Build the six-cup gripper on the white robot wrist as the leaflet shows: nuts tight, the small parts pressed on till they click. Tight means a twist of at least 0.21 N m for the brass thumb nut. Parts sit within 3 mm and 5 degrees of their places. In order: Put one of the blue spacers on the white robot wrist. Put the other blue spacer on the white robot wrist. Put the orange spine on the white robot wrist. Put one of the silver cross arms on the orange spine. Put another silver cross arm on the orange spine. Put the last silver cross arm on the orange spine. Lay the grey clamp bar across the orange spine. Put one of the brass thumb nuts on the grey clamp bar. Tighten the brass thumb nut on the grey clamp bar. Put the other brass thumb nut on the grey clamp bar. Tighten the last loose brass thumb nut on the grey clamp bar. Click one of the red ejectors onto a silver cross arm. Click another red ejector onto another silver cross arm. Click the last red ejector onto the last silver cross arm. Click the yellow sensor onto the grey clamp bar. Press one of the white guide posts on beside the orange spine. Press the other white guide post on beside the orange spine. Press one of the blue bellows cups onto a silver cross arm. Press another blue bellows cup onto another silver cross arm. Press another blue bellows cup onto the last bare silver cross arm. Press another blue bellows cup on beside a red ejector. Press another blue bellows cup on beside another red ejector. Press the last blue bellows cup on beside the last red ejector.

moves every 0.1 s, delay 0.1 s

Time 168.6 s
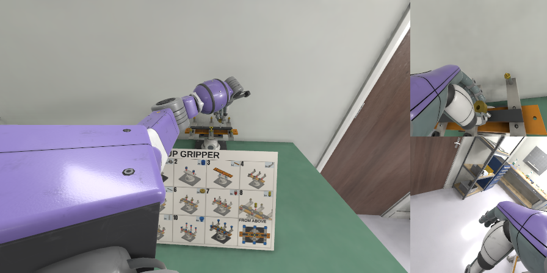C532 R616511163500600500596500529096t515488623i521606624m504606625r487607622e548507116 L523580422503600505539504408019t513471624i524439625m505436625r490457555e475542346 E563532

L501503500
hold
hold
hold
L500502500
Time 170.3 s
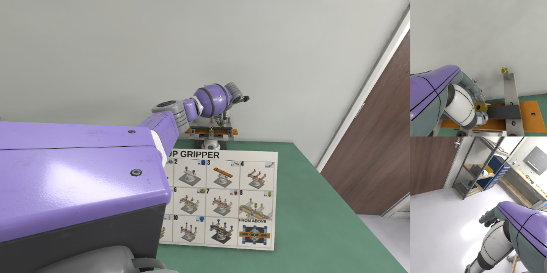C532 R616511163500600500596500529096t515488623i521606624m504606625r487607622e548507116 L523585422503600505539504408019t515471624i524439625m505436625r490457555e475543346 E563532

L500501500
L500502500
L500503500
L500504500
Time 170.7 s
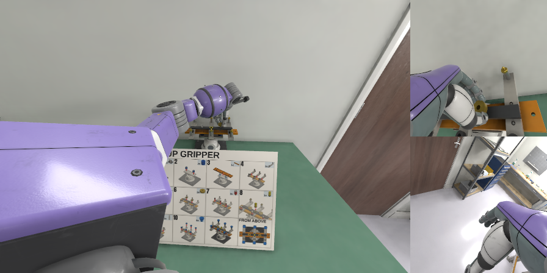C532 R616511163500600500596500529096t515488623i521606624m504606625r487607622e548507116 L523585422503600505539504408019t515471624i524439625m505436625r490457555e475544346 E563532

L500504500
L501503500500502500500
L501502500500509500500
L501500500500517500500
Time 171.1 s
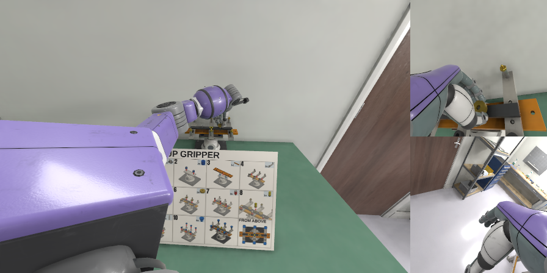C532 R616511163500600500596500529096t515488623i521606624m504606625r487607622e548507116 L523587422503600505537504407019t515471624i524439625m505436625r490457555e475544346 E563532

L500500500500525499500
L501501500499529499500
L501500499500532500500
L501500499500529500500
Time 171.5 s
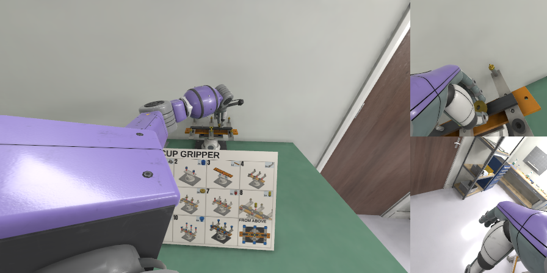C532 R616511163500600500596500529096t515488623i521606624m504606625r487607622e548507116 L523587422504600503501503400019t515471624i524439625m505436625r490457555e466543345 E563532

L501500500500519499500
hold
hold
L501500500500500500500
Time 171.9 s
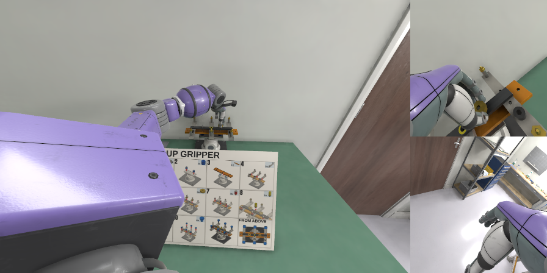C532 R616511163500600500596500529096t515488623i521606624m504606625r487607622e548507116 L523587422505600502479503402019t515472624i524440625m505436625r490457555e461543345 E563532

hold
hold
Lt501484495i499507497m501508497
Lt500495499i500502499m500503499
Lt500501500i500499500m500499500
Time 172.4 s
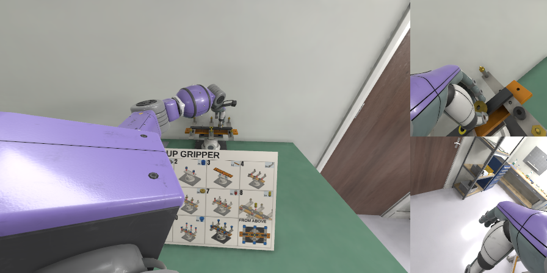C532 R616511163500600500596500529096t515488623i521606624m504606625r487607622e548507116 L523587422505600502478503402019t515472624i524439625m506436625r490457555e461543345 E563532

Lt500501500i500499500
Lt500501500i500498500m500498500
Lt501502500i500497500m500498500
Lt501505500i500492500m500494500r500501502
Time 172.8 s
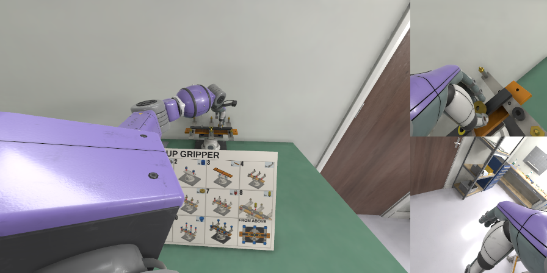C532 R616511163500600500596500529096t515488623i521606624m504606625r487607622e548507116 L524587422505600502478503402023t514474624i524438625m505434625r490457555e461543345 E563532

Li500492500r500501505
Lt500502500m501497500r500503506
Lr500502506
L499500500t500499500r500501505
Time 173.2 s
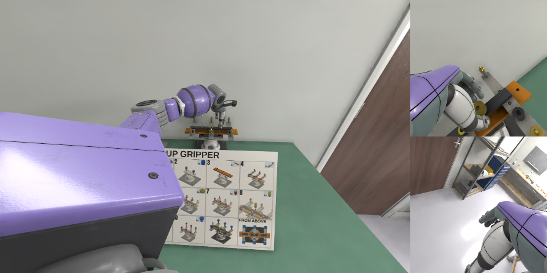C532 R616511163500600500596500529096t515488623i521606624m504606625r487607622e548507116 L524587422505600502479503402034t515478624i524429625m506429625r490460561e461543345 E563532

L498497500500500503500r500500504
L496494501500499505500
L495494506500497504500
L492497510500494501500
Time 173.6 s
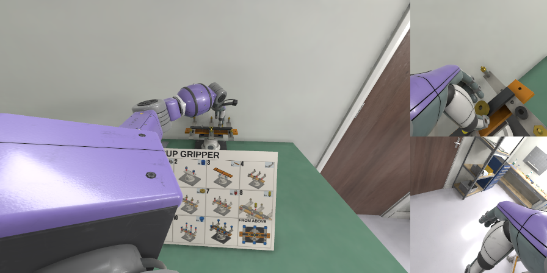C532 R616511163500600500596500529096t515488623i521606624m504606625r487607622e548507116 L522585422501600502479502402034t515477624i524429625m506429625r490460566e462542345 E563532

L492500512500492500500
L493501511500491500500
L497501511500491500500
L501500511501491500500t501495500
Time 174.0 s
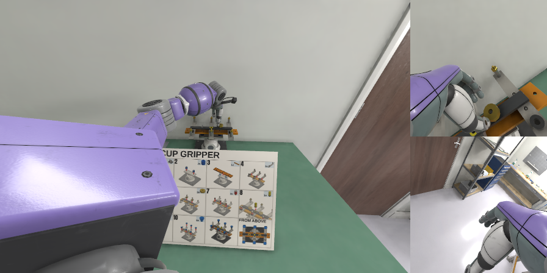C532 R616511163500600500596500529096t515488623i521606624m504606625r487607622e548507116 L519585426501600502491502400037t514481625i524429625m506429625r490460566e465543345 E563532

L504501511501492500500
L507502509500492500500t503492499
L510502506500491500500t506492499
L513501502501491500500t508493499e520497501
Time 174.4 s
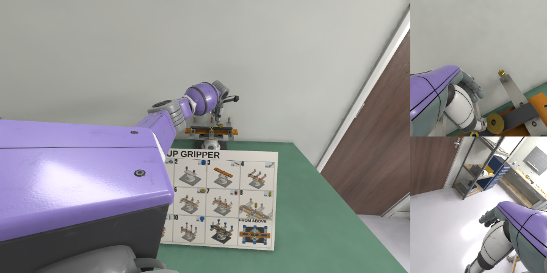C532 R616511163500600500596500529096t515488623i521606624m504606625r487607622e548507116 L520585430500600502503502400034t509478624i524429625m506429625r490460566e473543346 E563532

L514501498501492500500t510496500
L513501494501492500500t511501501
L509502491500491500500t508506502
L505501490500491500500t505508502
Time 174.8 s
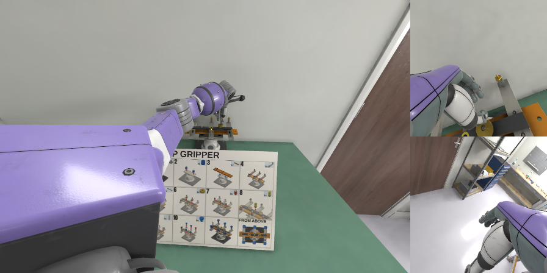C532 R616511163500600500596500529096t515488623i521606624m504606625r487607622e548507116 L524585429500600503515503401024t518468622i524429625m506429625r490460566e479542346 E563532

L501501489500491500500t502511502
L497501489500492501500t498509502
L494501490500492500500t495503500
L491501492500492500500t494501500
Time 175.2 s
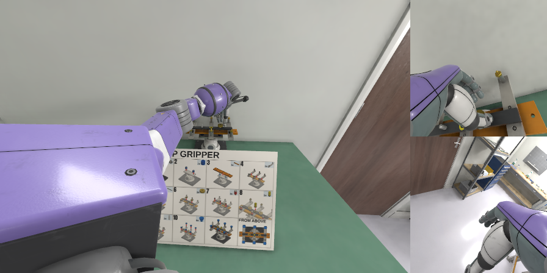C532 R616511163500600500596500529096t515488623i521606624m504606625r487607622e547507116 L524585425499600502527503404034t521478625i524429625m506429625r490460566e478543346 E563532

L489501495500492500500t494500500
L487500498499492500500t495499500
L487501502t494498499
L489501505500498500500t496496499
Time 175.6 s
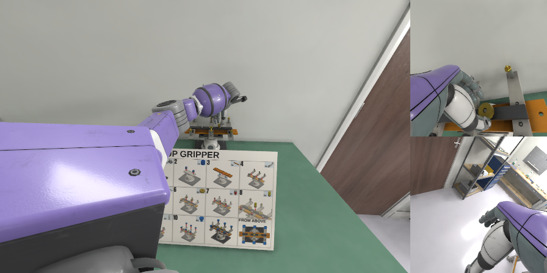C532 R616511163500600500596500529096t515488623i521606624m504606625r487607622e548507116 L519585423500600502538502407037t513480625i524429625m506429625r490460566e475543346 E563532

L492501508t499496499
L494500510t501494499
L499500510
L503500510t503496500
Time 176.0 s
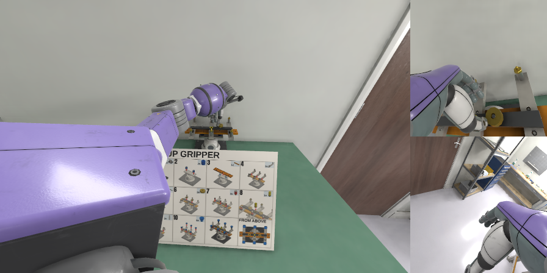C532 R616511163500600500596500529096t515488623i521606624m504606625r487607622e548507116 L516585426500600502538502408035t511479624i524429625m506429625r490460566e475543346 E563532

L506500509t505496500
L509500508500500500500t506496500
L512500505t508497500
L514500502t509500501
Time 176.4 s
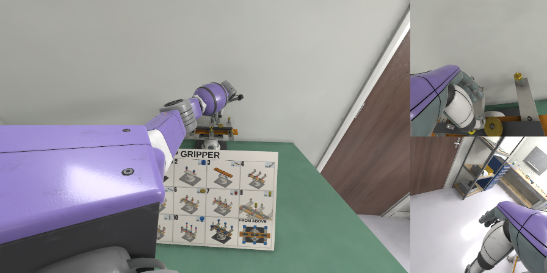C532 R616511163500600500596500529096t515488623i521606624m504606625r487607622e548507116 L518585430499600502538502408029t509473623i524429625m506429625r490460566e481543345 E563532

L515500498t510504502
L514500495t508507502
L510500492t504510502
L506501489t502512502
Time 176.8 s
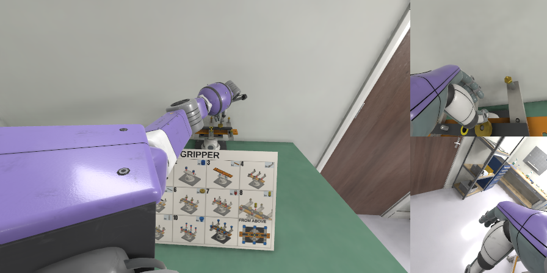C532 R616511163500600500596500529096t515488623i521606624m504606625r487607622e548507116 L523585429499600502538502408024t520468623i524429625m506429625r490460566e486542345 E563532

L502501488t499513502
L499501489t496512501
L495501490t494509501
L493500492t495501500
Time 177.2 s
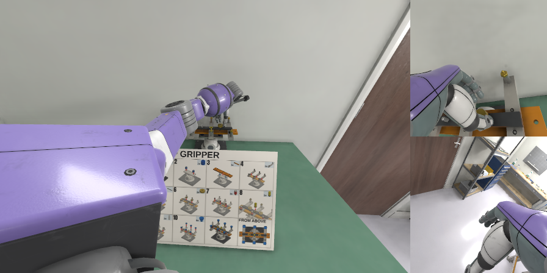C532 R616511163500600500596500529096t515488623i521606624m504606625r487607622e548507116 L523585425499600502538503408038t520482625i524429625m506429625r490460566e482543345 E563532

L491500494t496496500
L490500498t498494499
L490500502
L490501505t500495499
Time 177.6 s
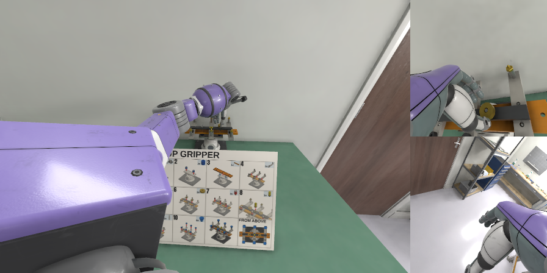C532 R616511163500600500596500529096t515488623i521606624m504606625r487607622e548507116 L519585423499600502538502408037t515481625i524429625m506429625r490460566e476544346 E563532

L493501508
L495501510t501494499
L499501512t501493499
L502501513t503492499
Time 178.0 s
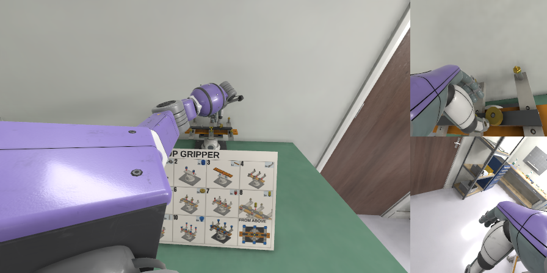C532 R616511163500600500596500529096t515488623i521606624m504606625r487607622e548507116 L517585426499600502538502408037t512481624i524429625m506429625r490460566e475543346 E563532

L506501511t505492500
L510501508t506494500
L513501505t507497500
L514500502t508501501
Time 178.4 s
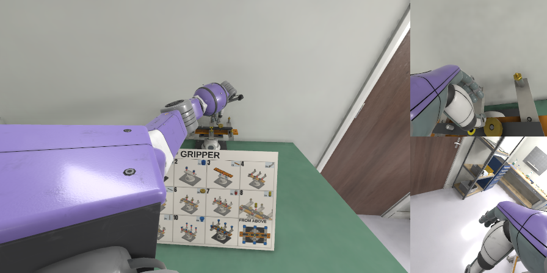C532 R616511163500600500596500529096t515488623i521606624m504606625r487607622e548507116 L518585430499600502538502408027t511471623i524429625m506429625r490460566e482543345 E563532

L514499498t507504501
L513499494t505507501
L510500492t502509502
L507501490t501512502
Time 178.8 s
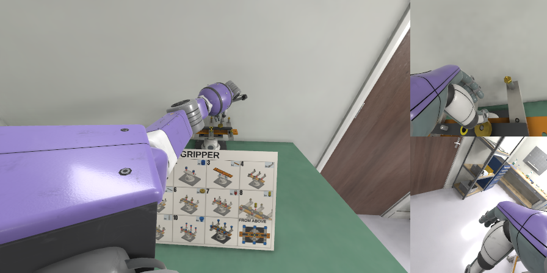C532 R616511163500600500596500529096t515488623i521606624m504606625r487607622e548507116 L523585429499600502538502408024t519468623i524429625m506429625r490460566e486543345 E563532

L503501488t498513502e487500502
L499501488t496512501
L494501490t494509501
L492501492t496501500
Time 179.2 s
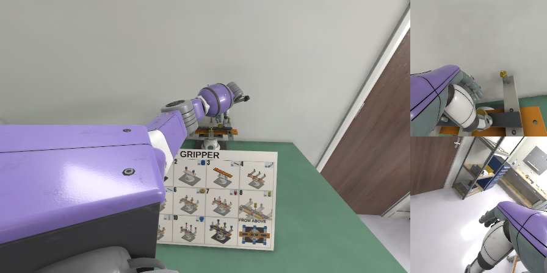C532 R616511163500600500596500529096t515488623i521606624m504606625r487607622e548507116 L523585425499600502538503408037t519481625i524429625m506429625r490460566e482543345 E563532

L491500495t497497500
L490500498t499495500
L490500501t499495500
L490500505t499494499
